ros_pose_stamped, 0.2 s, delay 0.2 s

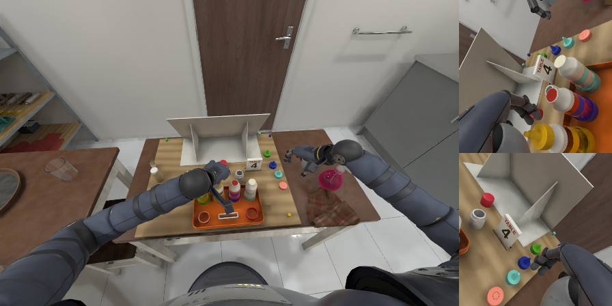R 480 -300 152, 0 0 -100, 92 39 0, 60, tips 15 9 124, 24 84 126, 7 84 125, -10 40 66, -21 39 59. L 444 11 148, 20 17 -96, -73 68 -3, 51, tips 15 -14 125, 24 -79 125, 6 -79 125, -10 -41 60, -22 -40 55. Base. Camera 126 -7 702, 63 -6 -77, -9 -100 0
right_pose: {position: {x: 0.4804, y: -0.3005, z: 0.1519}, orientation: {x: -0.553, y: -0.833, z: 0.000, w: 0.002}}
right_gripper: {position: 0.0604}
right_thumb: {thumb_x: 0.0152, thumb_y: 0.0087, thumb_z: 0.1244}
right_index: {index_x: 0.0243, index_y: 0.0840, index_z: 0.1258}
right_middle: {middle_x: 0.0065, middle_y: 0.0843, middle_z: 0.1255}
right_ring: {ring_x: -0.0098, ring_y: 0.0402, ring_z: 0.0661}
right_little: {little_x: -0.0211, little_y: 0.0389, little_z: 0.0595}
left_pose: {position: {x: 0.4436, y: 0.0108, z: 0.1477}, orientation: {x: -0.397, y: 0.908, z: 0.037, w: 0.128}}
left_gripper: {position: 0.0505}
left_thumb: {thumb_x: 0.0154, thumb_y: -0.0138, thumb_z: 0.1246}
left_index: {index_x: 0.0240, index_y: -0.0794, index_z: 0.1253}
left_middle: {middle_x: 0.0065, middle_y: -0.0792, middle_z: 0.1252}
left_ring: {ring_x: -0.0099, ring_y: -0.0413, ring_z: 0.0605}
left_little: {little_x: -0.0218, little_y: -0.0396, little_z: 0.0550}
base: {forward: 0.0000, left: 0.0000, turn_left: 0.000}

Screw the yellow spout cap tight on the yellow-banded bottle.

right_gripper: {position: 0.0607}
right_thumb: {thumb_x: 0.0152, thumb_y: 0.0088, thumb_z: 0.1244}
right_index: {index_x: 0.0242, index_y: 0.0847, index_z: 0.1258}
right_middle: {middle_x: 0.0065, middle_y: 0.0845, middle_z: 0.1255}
right_ring: {ring_x: -0.0099, ring_y: 0.0405, ring_z: 0.0655}
right_little: {little_x: -0.0209, little_y: 0.0389, little_z: 0.0595}
left_pose: {position: {x: 0.4438, y: 0.0106, z: 0.1497}, orientation: {x: -0.397, y: 0.908, z: 0.037, w: 0.128}}
left_gripper: {position: 0.0517}
left_thumb: {thumb_x: 0.0155, thumb_y: -0.0135, thumb_z: 0.1246}
left_index: {index_x: 0.0240, index_y: -0.0807, index_z: 0.1253}
left_middle: {middle_x: 0.0064, middle_y: -0.0804, middle_z: 0.1252}
left_ring: {ring_x: -0.0099, ring_y: -0.0393, ring_z: 0.0645}
left_little: {little_x: -0.0208, little_y: -0.0391, little_z: 0.0582}
base: {forward: -0.0002, left: 0.0000, turn_left: 0.000}
